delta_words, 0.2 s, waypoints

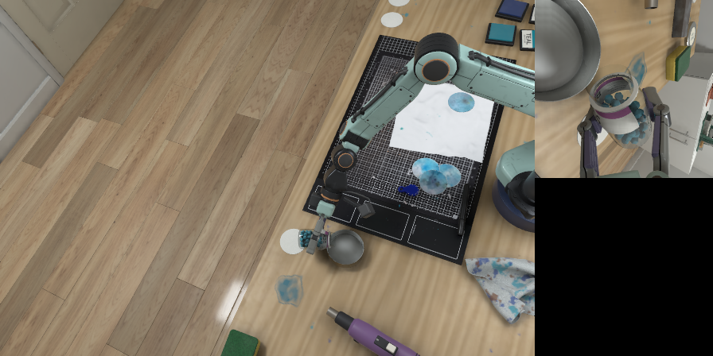R -50 898 317, -39 63 -67, -15 -76 -63, 42. Camera 956, -15 87 47, 99 17 0

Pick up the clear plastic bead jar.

R right 5 up 1 near 5 tipaway 1 ccw 5 tipleft 18 close 10
